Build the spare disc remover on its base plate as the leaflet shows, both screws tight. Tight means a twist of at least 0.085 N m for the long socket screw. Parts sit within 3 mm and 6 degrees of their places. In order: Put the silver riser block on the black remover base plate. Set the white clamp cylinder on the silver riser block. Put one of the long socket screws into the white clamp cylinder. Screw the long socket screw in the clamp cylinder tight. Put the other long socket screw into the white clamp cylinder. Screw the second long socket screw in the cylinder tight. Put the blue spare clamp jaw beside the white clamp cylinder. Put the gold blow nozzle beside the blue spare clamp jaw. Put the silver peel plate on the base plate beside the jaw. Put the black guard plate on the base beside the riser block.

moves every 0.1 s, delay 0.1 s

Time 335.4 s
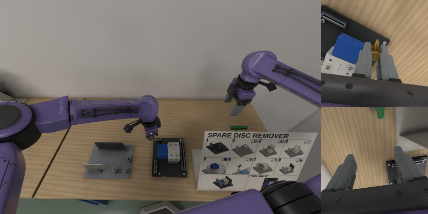C549 R579619347498600499501499400067e627568279 L491648329502600501477499597015e422567289

L515501510500522500500
L514504508500517500500
L513507507500511500500
L512510506501506500500
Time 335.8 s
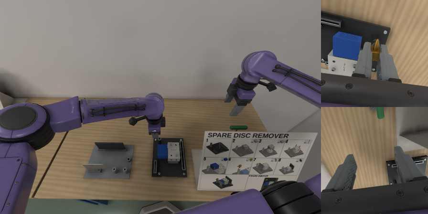C549 R579619347498600499501499400067e627568279 L495649332502600500498500600015e425569291

L510511505e510513503
L508511503e508510502
L505509502e506510502
L503505502e504505501
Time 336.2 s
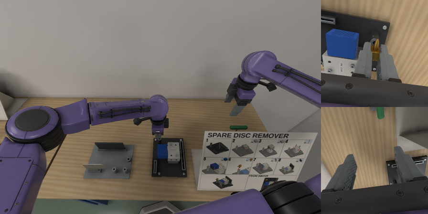C549 R579619347498600499501499400067e627568279 L499653334502600501501499600015e430573292

Le501502500
hold
hold
hold
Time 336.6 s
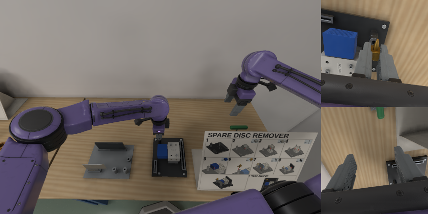C549 R579619347498600499501499400067e627568279 L499654334502600501501499600015e430574292

L500501499
L500503499
L500505499
L500506499
L500506499
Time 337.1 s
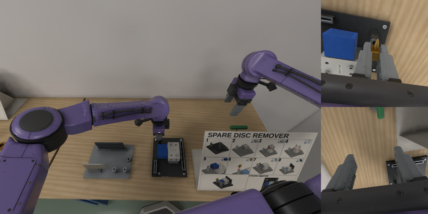C549 R579619347498600499501499400067e627568279 L499655334502600501501499600015e430574292

L500505499
hold
hold
hold
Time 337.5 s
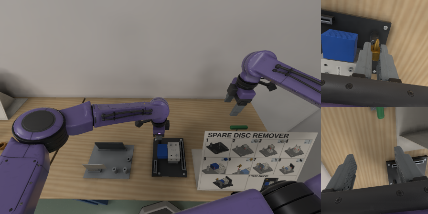C549 R579619347498600499501499400067e627568279 L499656333502600501501499600015e431575292

hold
L499501499
L499502499
L499503499
hold
L500502500
L500502500
